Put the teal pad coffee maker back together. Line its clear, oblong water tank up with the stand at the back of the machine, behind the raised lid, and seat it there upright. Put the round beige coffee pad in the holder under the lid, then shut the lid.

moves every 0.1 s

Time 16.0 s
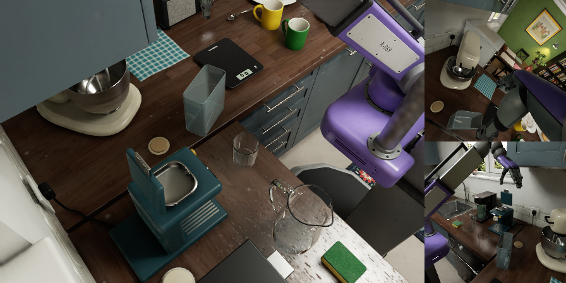C556 R486613415500600500436500577093t515490622i521603619m504605623r487605619l472601598e526578401

R501499501
R502500500
R501504501e499505499
R500509502e498510500
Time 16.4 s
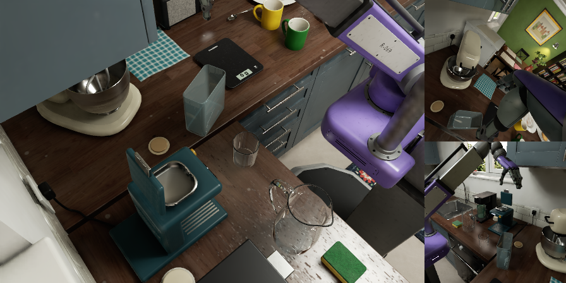C556 R486614415500600500436500577093t515490622i521603619m504605623r487605619l472601598e526579400

R501514501e499515500
R501518501e499519499
R501522501e500523499
R501525501e499526500
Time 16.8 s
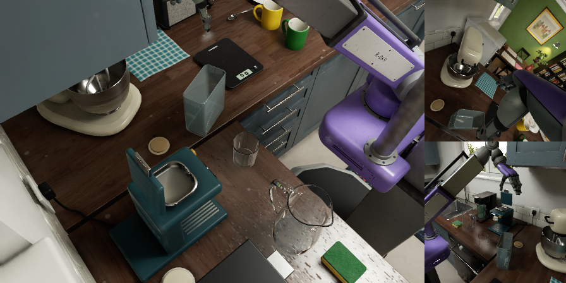C556 R486623415500600500436500577093t515490622i521603619m504605623r487605619l472601598e526586401

R501525501e500526499
R501523501e499525499
R501523501e499524499
R501522501e500523499
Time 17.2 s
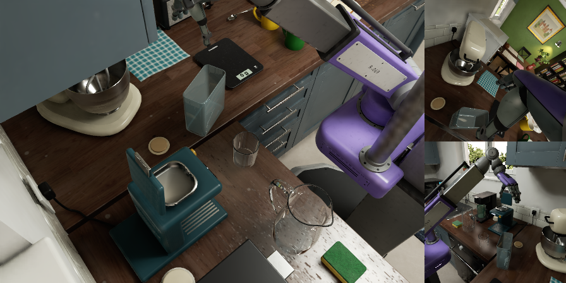C556 R486633415500600500436500577093t515490622i521603619m504605623r487605619l472601598e526597401

R501523500e500524499
R501523500e499524499
R501521501e500522499
R501522501e499523500
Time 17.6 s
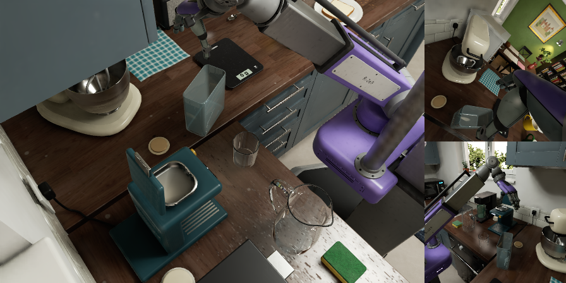C556 R486642415500600500436500577093t515490622i521603619m504605623r487605619l472601598e526606400

R501524501e500525500
R501525501e500526499
R501523501e500524500
R501522501e499524499
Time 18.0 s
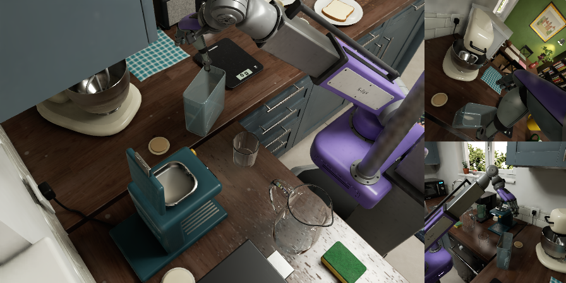C556 R486652415500600500436500577093t515490622i521603619m504605623r487605619l472601598e526617401

R501522501e499523499
R501521501e500522499
R501521500e500522499
R501522500e499523499
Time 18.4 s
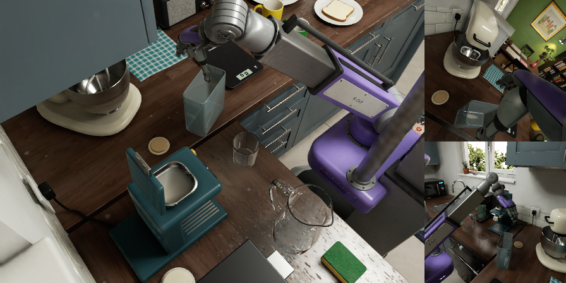C556 R486662415500600500436500577093t515490622i521603619m504605623r487605619l472601598e526626401

R501523501e500524499
R501522501e500523500
R501523501e500524500
R501522501e500523499
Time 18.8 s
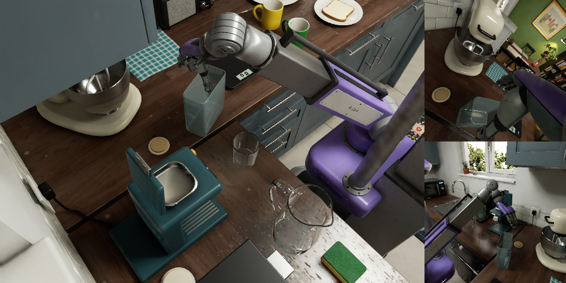C556 R486671415500600500436500577093t515490622i521603619m504605623r487605619l472601598e526635401

R501520501e499522499
R501516501e499518499
R501512500
R501507500
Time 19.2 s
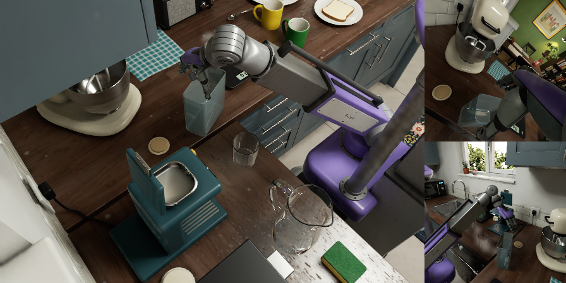C556 R486677415500600500436500577093t515490622i521603619m504605623r487605619l472601598e526643401

hold
R501501501
hold
hold
R502500503499499501500
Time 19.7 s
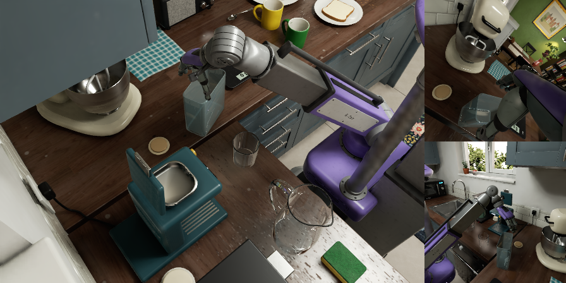C556 R486678415500600500436500577093t515490622i521603619m504605623r487605619l472601598e526643400

R504500506497498502500
R506500509496496504500
R507501511495495505500
R508501515493494506500
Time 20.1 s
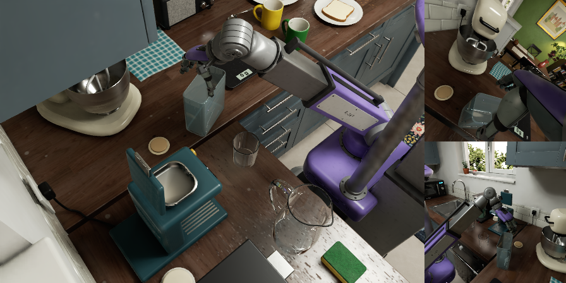C556 R488678418495600494431501573093t515490622i521603619m504605623r487605619l472601598e531644406

R509501517492493506500
R510500519491492507500
R510501518491492507500
R510502519491493508500
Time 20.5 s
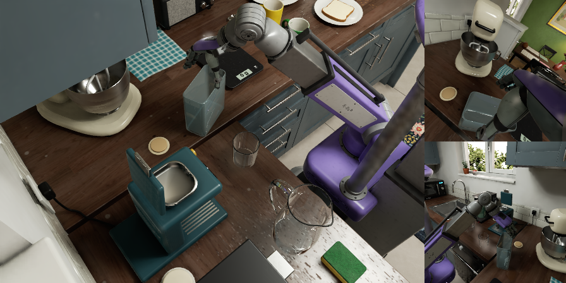C556 R491679425487597480423503564093t515490622i521603619m504605623r487605619l472602598e539646419

R509502519491493508500
R509502519491492507500
R509502518491492507500
R510503518491492507500
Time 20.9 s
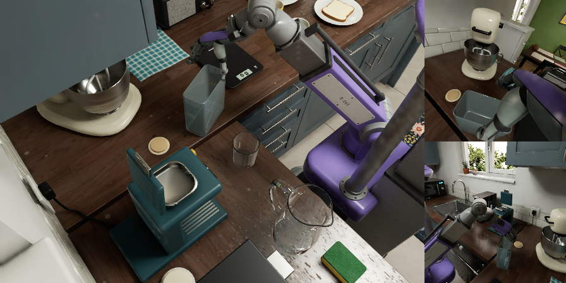C556 R494680432481592466416503555093t515490622i521603619m504605623r487605619l472602598e547651433

R510503518492493507500
R508502516493494506500
R506501513494495505500
R505501510495496504500
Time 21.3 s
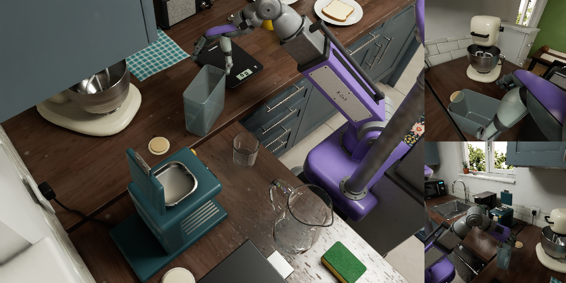C556 R497681437477587455412501547093t515490622i521603619m504605623r487605619l472602598e552655444

R505500507496497503500
R503500504
hold
hold
hold
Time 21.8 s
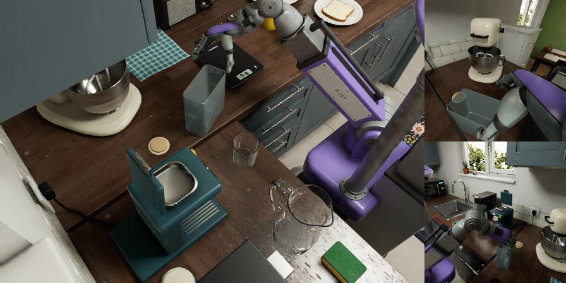C556 R497681438476585453411500546093t515490622i521603619m504605623r487605619l472602598e554657447

hold
hold
R502499501
hold
R502499501
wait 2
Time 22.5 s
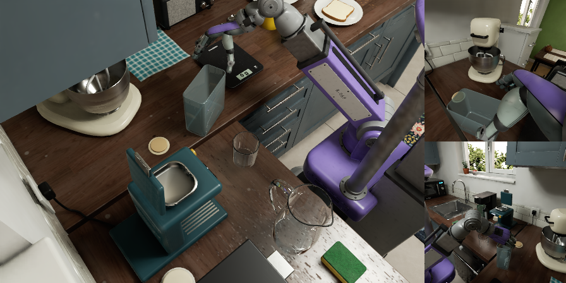C556 R498681438476585453411500546093t515490622i521603619m504605623r487605619l472602598e554657447

R501502500
R501505500
R501510500
R501513501500500501500
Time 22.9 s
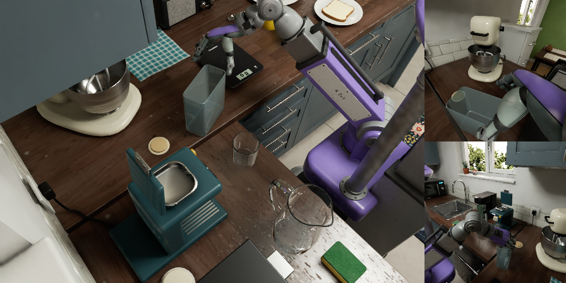C556 R498684438476585453411500545093t515490622i521603619m504605623r487605619l472602598e554659447

R501518500
R501521500
R501522499
R501521500
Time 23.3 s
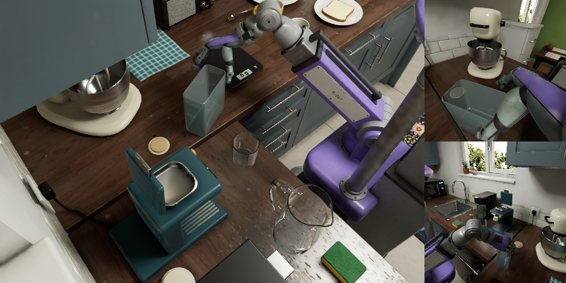C556 R497692438476585453411500545093t515490622i521603619m504605623r487605619l472602598e555666447

R501518500
R501515500
R501512500
R501509500500499500500
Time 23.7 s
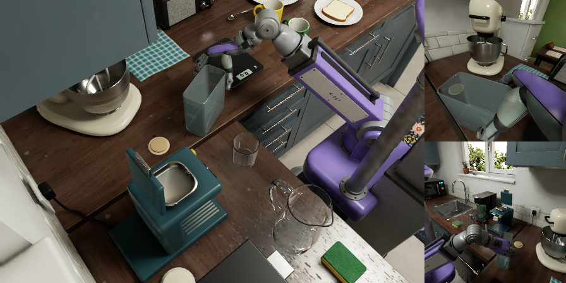C556 R497699438476585453411500545093t515490622i521603619m504605623r487605619l472602598e556673446

hold
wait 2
Rt500503500m500497500r500497500l500498501
R501500501t500507500m500493500r500493500l500495503
Rt500510500m500490500r500490500l500493504
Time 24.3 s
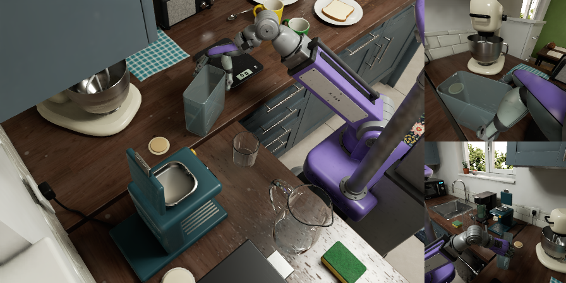C556 R497699438476585453411500545093t515493622i521604619m504602623r488602620l472600600e556673447

Rt500511500m500489500r500489500l500494503
Rt500511500m500489500r500489500l501493503
Rt500503500i500497501m500501500r500500499l501500500
Rt501515500i500490503m500499500r500503500
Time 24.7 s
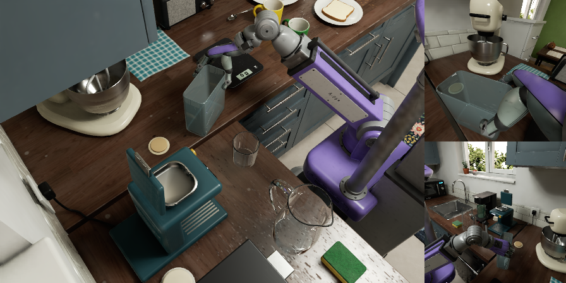C556 R497699438476585453411500545079t515503622i521603619m504592623r488591620l472592603e556674447

Rt502533496i499481504m500494500
Rt503545491i499477504m500488500r500502500
Rt503544490r500495501
Rt503547487i499477503m500487499r500494501l500498501
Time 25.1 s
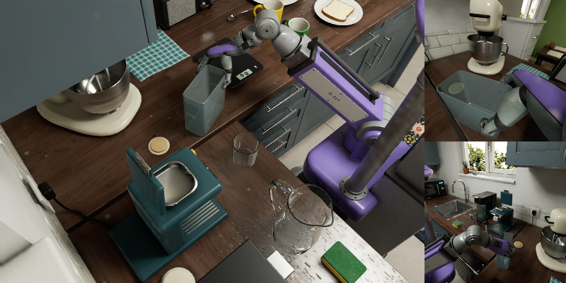C556 R498699438476585452410500545073t515505623i521597621m504590623r488594620l473595602e555673447

Rt503548486r500494501l500496502
Rr500496500
Ri500480502
hold
R501500500t503545488i500482502m501491499
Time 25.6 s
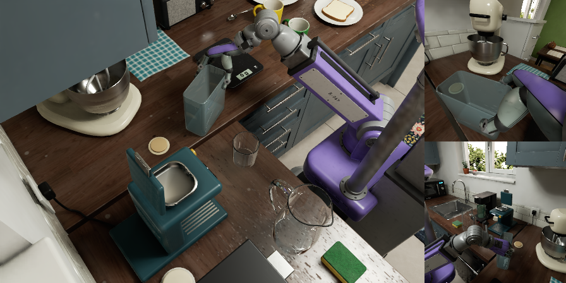C556 R497699438477585452410500545073t515505623i522596621m504589623r488589620l472591604e555673447

R501495500t503543489i499483502
R501487500t502541490i499485502m500492499e501488498
R501478500t503540491i499486502e500480498
R501472501t503539491m500492499e500474499
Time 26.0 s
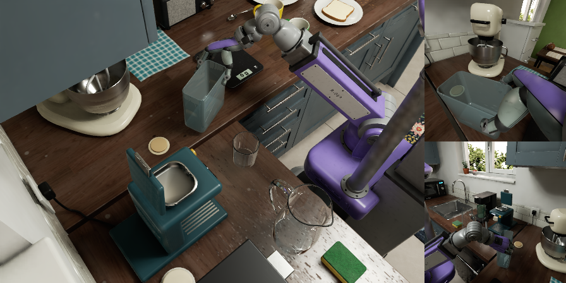C556 R497693438476585453411500545072t514505623i521595622m504590623r487590620l472591604e555669447

R501475501t504540491e500477500
R501484501m501490500e500485500
R501489501t503534493i499491501m501492499e500489499
R501485501t503529495i499494501m501494500r500498500e501485499
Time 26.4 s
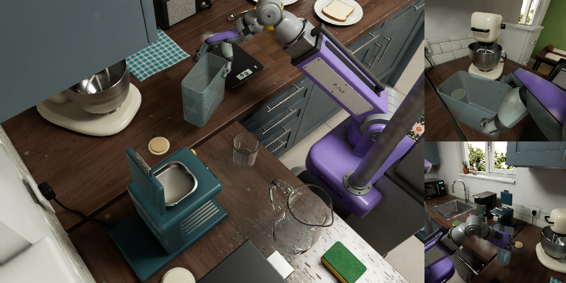C556 R497686438476585453411500545071t515506623i521594621m504590623r487590620l472591604e555662447

R501483501t502522497i500497501m500495500r500499500e500483499
R501489500t501517498i500500501m500496500
Rt500515499e500496499
Rt501526496i499489502m501493500r500498500
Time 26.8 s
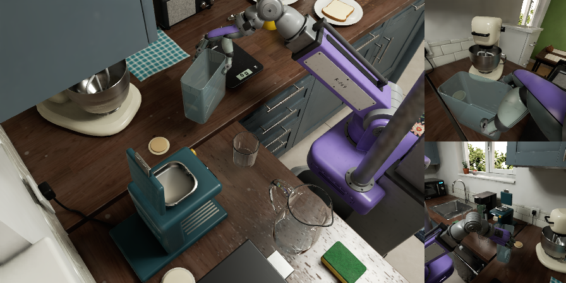C556 R497683438476585453411500545075t515505622i521600620m504591623r487591620l472591604e555657447

Rt503542490i499479503m501489499r500496500
Rt504547487i499478503m501487499r501495500
Rt504548486i499478502m500482498r501494500
R500499499t504544488i500483502m500484499l500497501
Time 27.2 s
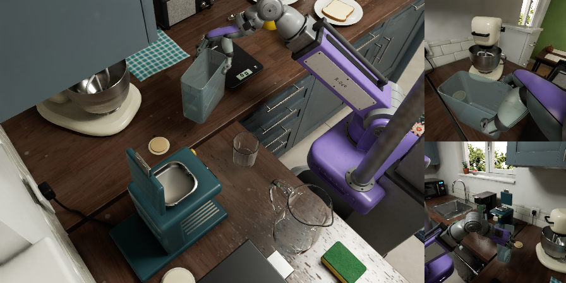C556 R497683438476585453411500545070t515506623i521593622m504590623r488590620l472591604e555657447

R497499497t503540490i500487502m500486499r500495500l500496502
R493499493t502535492i500491501m501488499r500496500
R489498488t502529495i499494501m501491499r500497500
R486497483t502531494i499492501
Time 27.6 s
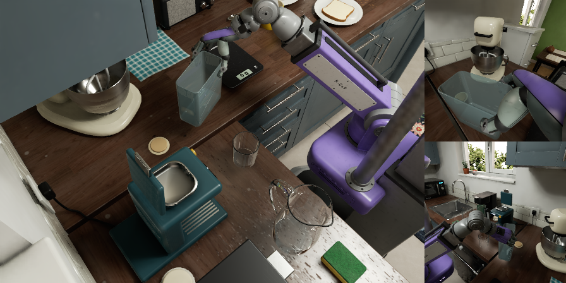C556 R494683435476585453411500545071t515506623i521594622m504590623r487590619l472587605e553657444

R482497479499499501500m501489500r500496500
R479498476t500524496i500495501m501491500r500497500
R478499475t500520497i500496501
R478499476t499518498i500497501m500492500
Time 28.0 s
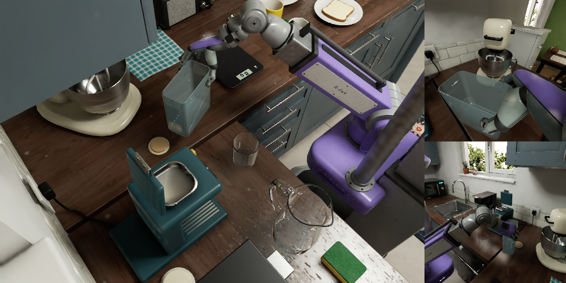C556 R485683424476585452410500544072t515506623i521596621m504591623r487590619l472586605e545656437

R478498477499499501500t499517498
R478498477t500522497i500493502m500492500
R479498476t502538492i499485502m501488499r501495501
R479498476t505552484i499476503m501484498r501493501
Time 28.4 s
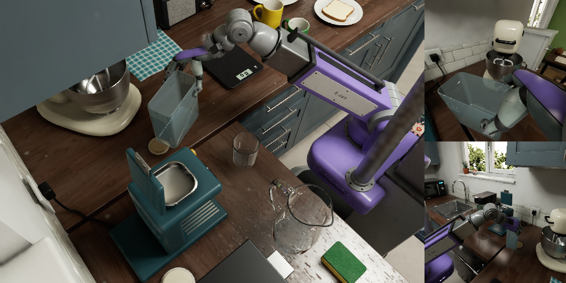C556 R475683414477584451410500543072t514505622i521595622m504589623r487589620l472586605e536656430

R480498478499499500500t505552483
R479498477t504549486i499482502r500495500
R478497477499499501500t504549486m501486499r500496500
R480497478t504547487i499482502
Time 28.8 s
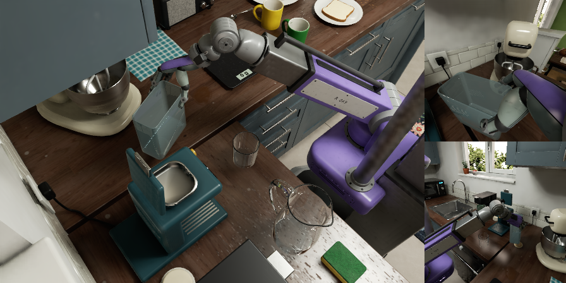C556 R466682404477584451409500542072t514505623i521595622m504589623r487589620l472586605e528655422

R482497480t504544488i499484502m501488499
R486497485t503541490i499486502r500497500
R490498490499499501500t503538491i499488502m501489499
R495498494t503537492i499489502m501490499
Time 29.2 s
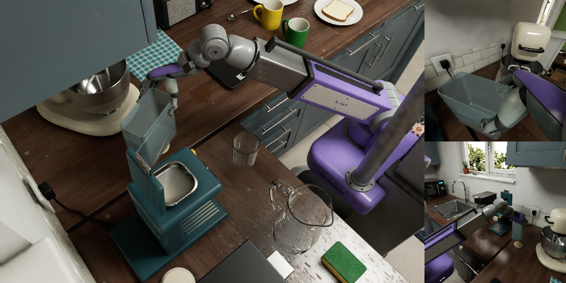C556 R461682398477584450409500541072t515505623i521596621m504589623r487589620l472586605e521654417

R498499498t503536492
Ri499489502
R501499501
Rt502538491i499487502m501489499
Rt502541490i499485502m501488499r501496500
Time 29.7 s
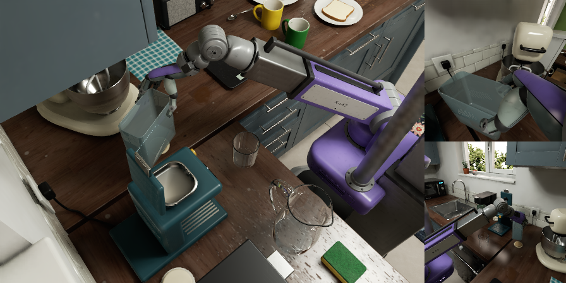C556 R460682398477583450409500541072t515505623i521596621m504589623r487589620l472586605e521654416

Rt502542489
Rt503546487i500484502m501486499r501495500
Rt502538491i500490502m500487499e499500498
R501499500t501530494i500494501m500490499r500496500e500499498
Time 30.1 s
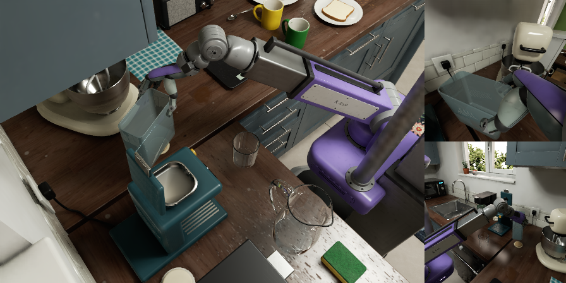C556 R460682398477583450409500541072t515506623i521596621m504590623r488589620l472586605e521654416

R501499500500500500500t500524496i500495501m500492499r500497500e500498499
Rt501534493i499488502m501489499r500496500e499500499
Rt503544488i499481503m501486499r500495500e500498500
Rt503547487i499480503m501485499r501494501e500498500
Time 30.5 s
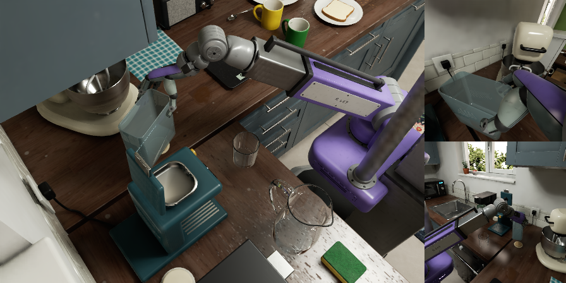C556 R460682397477583450409500541072t515506623i521596621m504589623r487589620l472586605e521654416

R501499501t504549484i499480502m501484498r501493501e501497500
Rt503548486e500499499
Rt503546486i499482502m501485498r500496500e500497499
Rt502543489i500487502m501486499e501497499
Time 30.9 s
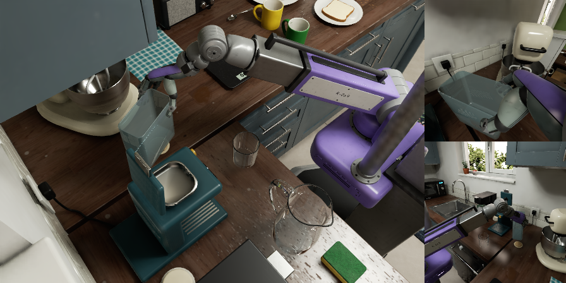C556 R460682398477583450409500541070t515506623i521593622m504589623r487589620l472586605e522652416

Rt501534492i500493501m501489499r500498500e501497500
Rt500525496i500495501m500491500e501497499
Re501496499
Rt502535492i499486502m501488499e501497499
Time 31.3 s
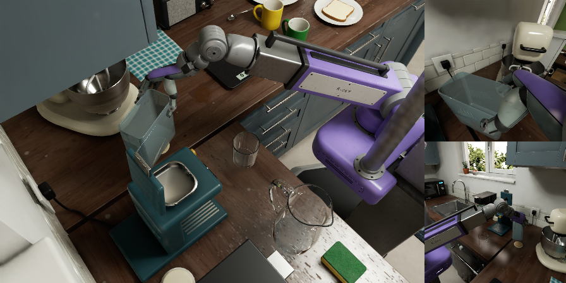C556 R460682398477583450409500541073t514505623i521597621m503590623r487590620l472586605e522652416

Rt503541490i499483503m501487499r500496500e500496499
Rt504546487i499481503m501485499e501496499
Rt504551483i499480502m501483498r501494500e501496499
Rt504550484e501496499
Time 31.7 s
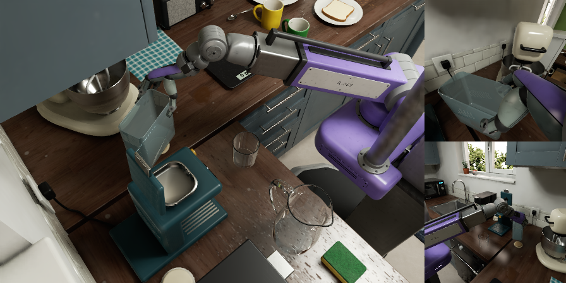C556 R460682398477583450409500541071t514505623i521595622m504589623r487589620l472586605e522650416

Rt504549485i499480502m501484498e501496499
Rt504547486i499484502r500494500e501496499
Rt503539491i499490502m500487499r500495500e501496499
Rt502530494i499494501m500490499r500496500e500496499
